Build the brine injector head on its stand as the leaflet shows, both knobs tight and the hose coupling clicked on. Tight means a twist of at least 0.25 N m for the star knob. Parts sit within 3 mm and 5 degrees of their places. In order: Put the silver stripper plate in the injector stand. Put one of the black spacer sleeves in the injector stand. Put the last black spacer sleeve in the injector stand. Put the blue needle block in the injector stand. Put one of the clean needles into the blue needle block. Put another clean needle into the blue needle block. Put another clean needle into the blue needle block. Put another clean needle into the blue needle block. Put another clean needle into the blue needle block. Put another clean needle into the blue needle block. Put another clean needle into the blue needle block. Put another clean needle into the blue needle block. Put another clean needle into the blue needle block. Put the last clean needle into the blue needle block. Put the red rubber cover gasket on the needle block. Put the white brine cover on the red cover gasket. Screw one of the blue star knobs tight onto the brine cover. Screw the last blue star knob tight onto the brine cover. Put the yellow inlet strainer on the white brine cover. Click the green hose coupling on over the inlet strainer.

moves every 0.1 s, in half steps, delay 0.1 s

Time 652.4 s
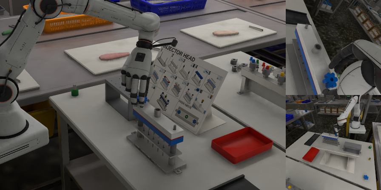C528 R506692611499600501476501403059t521527677i534606678m509606678r486557594l470555584e418598607

R498496501499464498500
R497496499500464500500
R497498499500464500500
R499498498501464497500
R497498499501464497500
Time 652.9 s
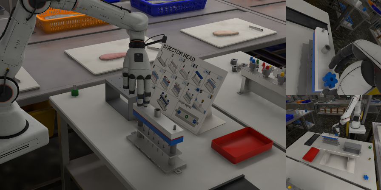C528 R505692611498600501511501401059t521527677i534606678m509606678r486557594l470555584e409593604

R497498499500464500500
R500498500500464500500
R500496500499464498500
R497496499499464498500
R498498501501464497500
